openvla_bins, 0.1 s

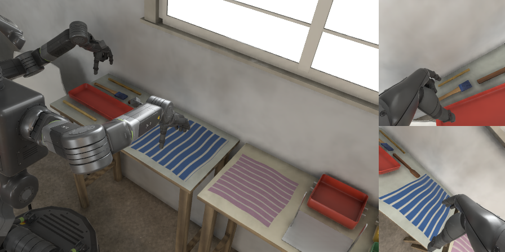R -69 37 1227, -7 77 64, 47 -54 70, 96, tips 15 -12 123, 21 106 124, 4 106 125, -13 107 122, -28 104 102. L -383 -266 1526, -7 77 64, -48 54 -69, 62, tips 15 6 124, 15 -98 125, 6 -43 74, -10 -40 66, -21 -39 60. Base. Camera 1757, 7 -77 -64

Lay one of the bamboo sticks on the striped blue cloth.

128 128 128 128 128 128 255 128 128 128 128 128 128 128 128 128 128 128 128 128 128 128 131 129 135 130 130 130 119 128 124 128 128 131 128 128 128 128 128 128 128 128 128 128 128 128 128
